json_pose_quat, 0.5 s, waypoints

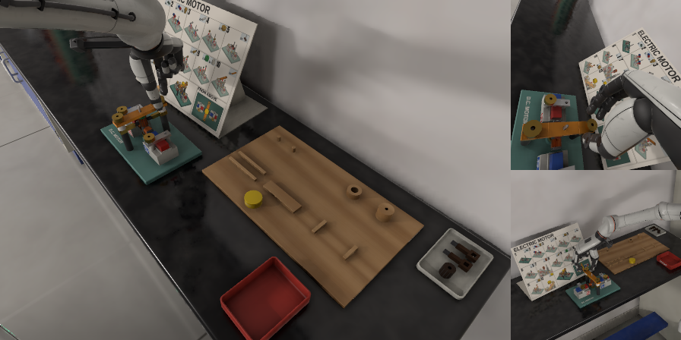R 727 184 128, 3 2 -100, 80 60 4, 37, tips 21 34 176, 35 92 178, 9 93 178, -14 60 84, -31 57 75. Base. Camera 216 -368 606, 60 33 -73, 47 -88 -1
{"arm": {"position": [0.727, 0.184, 0.128], "rotation": [0.009, 0.446, 0.895, 0.017], "gripper": 0.037, "thumb": [0.021, 0.034, 0.176], "index": [0.035, 0.092, 0.178], "middle": [0.009, 0.093, 0.178], "ring": [-0.014, 0.060, 0.084], "little": [-0.031, 0.057, 0.075]}, "base": [0.000, 0.000, 0.000]}

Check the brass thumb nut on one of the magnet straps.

{"arm": {"position": [0.725, 0.185, 0.148], "rotation": [0.008, 0.423, 0.906, 0.017], "thumb": [0.021, 0.038, 0.176], "index": [0.034, 0.095, 0.178], "middle": [0.009, 0.095, 0.178], "ring": [-0.014, 0.057, 0.094], "little": [-0.030, 0.055, 0.083]}}
